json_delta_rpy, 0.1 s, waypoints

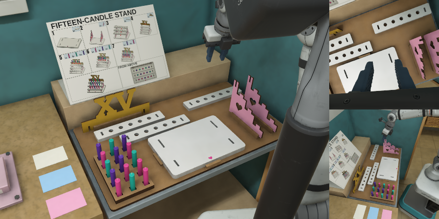R 578 87 1115, 32 5 -95, 15 -99 0, 36. Base. Camera -337 339 1609, 79 -7 -61, -8 -100 1

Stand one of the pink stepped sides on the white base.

{"arm": {"position": {"x": 42.1, "y": 10.6, "z": 1.9}, "rotation": {"roll": 1.0, "pitch": -7.1, "yaw": 2.9}, "grip": 0.28}, "base": {"forward": -0.4, "left": 0.0, "turn_left": 0.0}}
